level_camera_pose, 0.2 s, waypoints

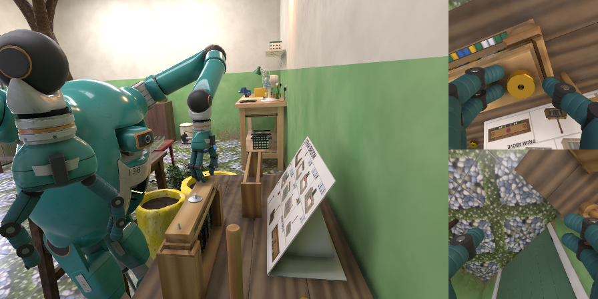R -219 211 315, 0 100 0, 81 0 59, 84, tips 0 -51 145, 12 50 147, -12 50 147. L -77 308 793, 0 100 0, 53 0 85, 40, tips 0 29 146, 12 -28 146, -12 -28 146. Base. Camera 504, -2 28 96, 100 6 0
R445553329500600500581500559084t500500500i500500500m500500500 L481577448500600500553500585040t500500500i500500500m500500500 B500500500

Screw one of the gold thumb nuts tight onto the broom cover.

Rm500501500 L481577448500600500553500585031t500495500i500504500m500504500
